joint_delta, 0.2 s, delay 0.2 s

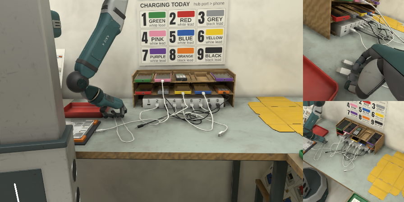R joints 61 89 128 -81 38, 237 -250 821, 43 -1 -90, -1 -100 0, 3, tips 18 34 106, 18 61 108, 7 44 74. Torso joints 854. Base. Camera -742 -263 1178, 95 -14 -29, -15 -99 -3

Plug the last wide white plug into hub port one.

R501500498501492511t498491505i500502499m500500500 B500500500
